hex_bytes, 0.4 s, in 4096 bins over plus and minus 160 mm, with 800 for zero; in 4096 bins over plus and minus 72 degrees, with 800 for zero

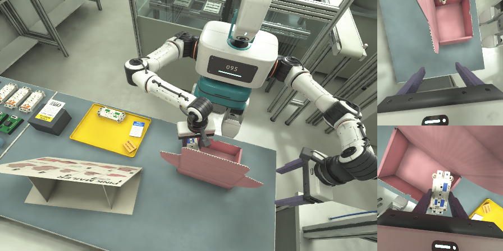R 70 727 359, 0 100 1, -99 0 -16, 52. L 357 634 178, -22 97 6, 29 1 96, 100. Base. Camera 1701, 7 84 54, 100 -8 0

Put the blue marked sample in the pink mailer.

A373668208038059F5AF9800800800800800800372800800800
